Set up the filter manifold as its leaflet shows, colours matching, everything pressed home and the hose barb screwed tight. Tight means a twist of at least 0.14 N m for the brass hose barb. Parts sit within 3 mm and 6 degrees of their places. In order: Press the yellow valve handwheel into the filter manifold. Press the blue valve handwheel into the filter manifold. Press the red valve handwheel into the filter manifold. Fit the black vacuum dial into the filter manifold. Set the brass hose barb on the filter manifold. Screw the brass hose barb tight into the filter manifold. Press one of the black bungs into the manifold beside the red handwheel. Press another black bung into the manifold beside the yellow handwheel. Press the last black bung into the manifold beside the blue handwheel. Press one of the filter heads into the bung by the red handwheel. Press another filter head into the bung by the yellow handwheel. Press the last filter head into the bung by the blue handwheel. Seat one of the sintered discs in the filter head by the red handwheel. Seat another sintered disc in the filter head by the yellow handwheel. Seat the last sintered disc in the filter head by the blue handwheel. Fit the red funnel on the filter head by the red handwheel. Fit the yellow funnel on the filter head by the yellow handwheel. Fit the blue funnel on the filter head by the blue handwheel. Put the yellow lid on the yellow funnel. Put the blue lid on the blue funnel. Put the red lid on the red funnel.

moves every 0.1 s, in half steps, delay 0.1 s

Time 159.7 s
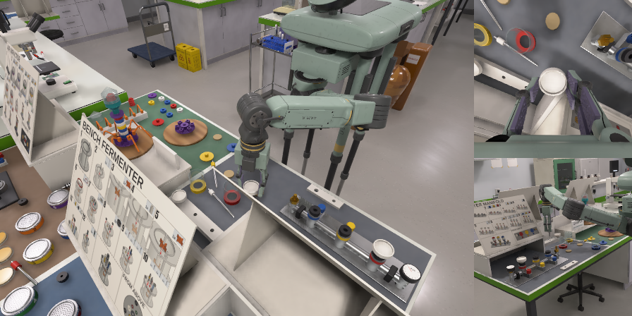C542 R511638380499600499596501471048e591597410

R617480485502504499500e585502534
R617490469502504499500
R610496457502504499500
R609500450502504499500
R606504450
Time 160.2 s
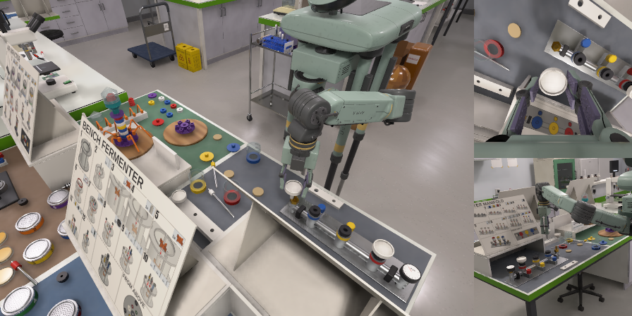C542 R540634373499600500595501468048e613598418

R606508450499502498500
R602510448499502498500
R601516446
R585528456500502500500
R569538467499502498500
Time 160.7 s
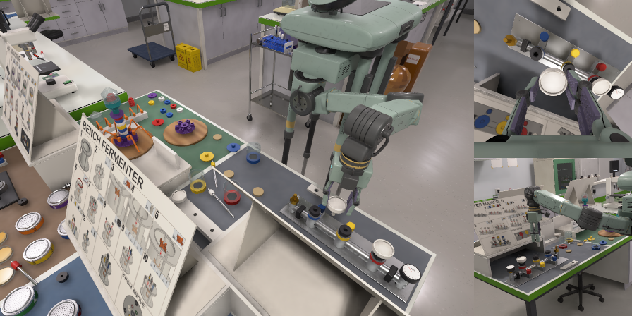C542 R567637359499600501594501466048e623603423

R540538480
R518530490
R505518496
hold
hold
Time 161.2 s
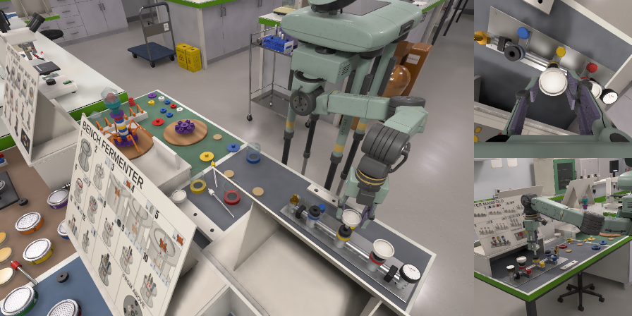C542 R574645356500600500594500465048e627608425

hold
R500506500
R500512500
R500516500
R500516500
R500522500
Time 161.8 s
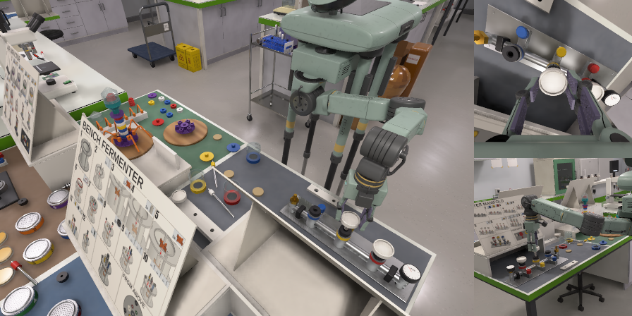C542 R574647356500600500594500465048e628609425

R500528500
R500526500
R500522500e503504500
R500516500
R500512500
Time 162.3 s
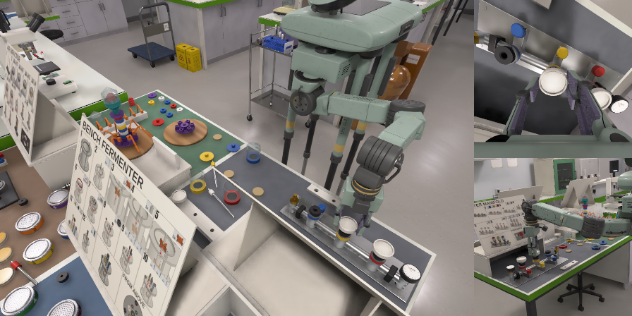C542 R574654356500600500594500465048e629612425

R500508500
hold
hold
R500504500500500500514
hold
hold
